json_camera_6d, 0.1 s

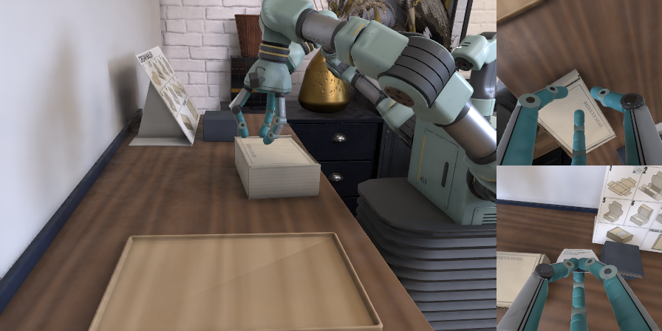R 26 -241 1167, -79 61 4, 9 6 99, 0, tips 0 -8 147, 5 2 148, -8 4 148. L 22 -67 864, -17 94 31, -97 -12 -20, 41, tips 0 29 147, 25 -14 147, -24 -14 147. Base. Camera 370, 1 -94 -34
{"right": {"position": [0.026, -0.241, 1.167], "rotation": [-0.602, -0.791, 0.107, 0.093, 0.064, 0.994], "gripper": 0.000, "thumb": [0.000, -0.008, 0.147], "index": [0.005, 0.002, 0.148], "middle": [-0.008, 0.004, 0.148]}, "left": {"position": [0.022, -0.067, 0.864], "rotation": [0.155, 0.333, -0.930, -0.972, -0.115, -0.203], "gripper": 0.041, "thumb": [0.000, 0.029, 0.147], "index": [0.025, -0.014, 0.147], "middle": [-0.024, -0.014, 0.147]}, "base": [0.000, 0.000, 0.000]}

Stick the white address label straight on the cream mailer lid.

{"right": {"position": [0.041, -0.220, 1.116], "rotation": [-0.676, -0.733, 0.071, 0.057, 0.045, 0.997], "gripper": 0.000, "thumb": [0.000, -0.001, 0.143], "index": [-0.005, -0.003, 0.141], "middle": [0.002, -0.002, 0.142]}, "left": {"position": [0.022, -0.067, 0.864], "rotation": [0.155, 0.333, -0.930, -0.972, -0.115, -0.204], "gripper": 0.041, "thumb": [0.000, 0.029, 0.147], "index": [0.025, -0.014, 0.147], "middle": [-0.025, -0.014, 0.147]}, "base": [0.000, 0.000, 0.000]}
